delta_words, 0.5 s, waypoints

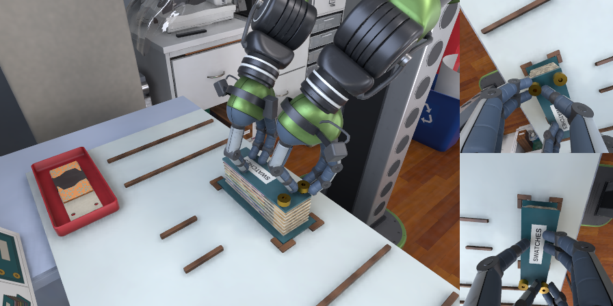R 26 351 449, 0 100 0, 69 0 72, 20, tips 0 -19 146, 12 18 147, -12 18 147. L 104 348 380, 1 100 0, -99 1 -15, 12, tips 0 15 145, 12 -15 147, -12 -13 146. Base. Camera 446, -2 60 80, 100 3 0

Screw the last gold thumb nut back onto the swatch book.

R down 3 away 1 tipaway 0 open 2t500498500i500502502m500500501 L away 1 cw 39 close 12t500497499i500503499m500502499 B500500500
